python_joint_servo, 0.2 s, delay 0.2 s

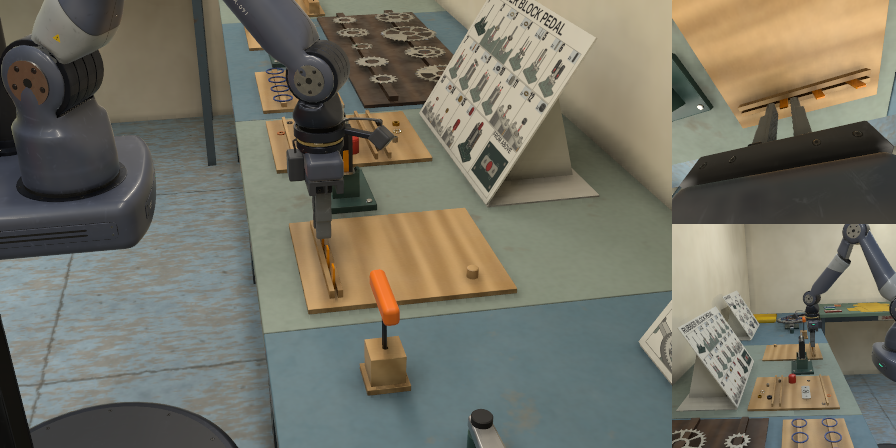R joints 26 39 100 0 41 -26, 423 -179 901, 0 0 -100, 0 -100 0, 21. Torso joints 540. Base. Camera 295 -1205 1456, 13 87 -47, 99 -15 -2
arm.servo_j([0.457, 0.677, 1.744, -0.007, 0.721, -0.451])
arm.gripper.move(0.021)
torso.move(0.540)
base.move(0.000, 0.000, 0.000)

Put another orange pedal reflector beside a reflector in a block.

arm.servo_j([0.455, 0.697, 1.747, -0.007, 0.697, -0.450])
